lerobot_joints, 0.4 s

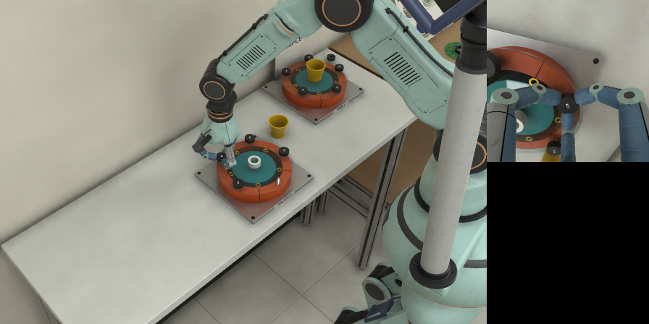R joints -20 35 99 -4 39 48, 473 176 891, 0 0 -100, 90 -43 0, 20, tips 0 -18 131, 16 8 131, -15 9 131. Torso joints 288. Base. Camera -186 945 1932, 42 -55 -72, -79 -61 1
{"j1.pos": -19.8, "j2.pos": 35.3, "j3.pos": 99.1, "j4.pos": -4.3, "j5.pos": 39.0, "j6.pos": 48.5, "grip.pos": 14, "thumb_x.pos": 0.0, "thumb_y.pos": -17.9, "thumb_z.pos": 131.3, "index_x.pos": 16.0, "index_y.pos": 8.4, "index_z.pos": 131.3, "middle_x.pos": -15.0, "middle_y.pos": 9.0, "middle_z.pos": 131.2, "t1.pos": 287.6, "forward.pos": 0.0, "left.pos": 0.0, "turn_left.pos": 0.0}

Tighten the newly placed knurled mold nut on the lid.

{"j1.pos": -19.8, "j2.pos": 35.2, "j3.pos": 99.1, "j4.pos": -4.3, "j5.pos": 39.2, "j6.pos": 54.5, "grip.pos": 3, "thumb_x.pos": 0.0, "thumb_y.pos": -8.9, "thumb_z.pos": 125.5, "index_x.pos": 2.7, "index_y.pos": 1.7, "index_z.pos": 122.1, "middle_x.pos": -3.1, "middle_y.pos": 1.8, "middle_z.pos": 122.1, "t1.pos": 287.7, "forward.pos": 0.0, "left.pos": 0.2, "turn_left.pos": 0.0}
